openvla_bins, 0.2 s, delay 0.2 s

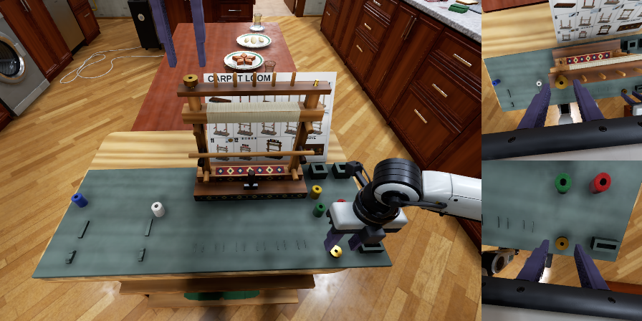R 243 204 546, 0 66 75, 100 -2 2, 50. L -101 -193 424, 0 66 75, 100 -2 2, 45. Base. Head 0 49. Camera 612, 0 -66 -75

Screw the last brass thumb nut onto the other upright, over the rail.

128 136 136 128 128 128 99 128 135 136 128 128 128 89 128 128 128 128 128
